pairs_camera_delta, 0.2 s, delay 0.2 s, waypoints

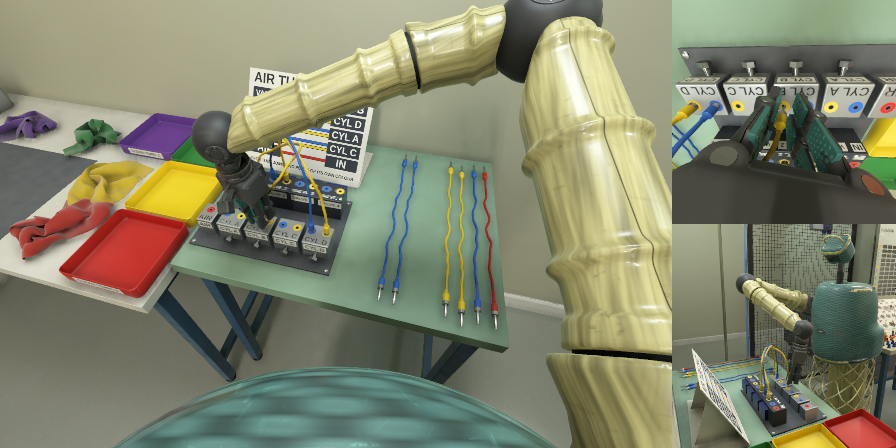R -174 -22 714, 10 53 84, -84 -41 36, 18. Camera 1451, 0 -65 -76

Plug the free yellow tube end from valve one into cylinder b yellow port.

position x=-1 y=+0 z=+1 rotation rx=+0.1 ry=+0.1 rz=+0.0 grip=-18
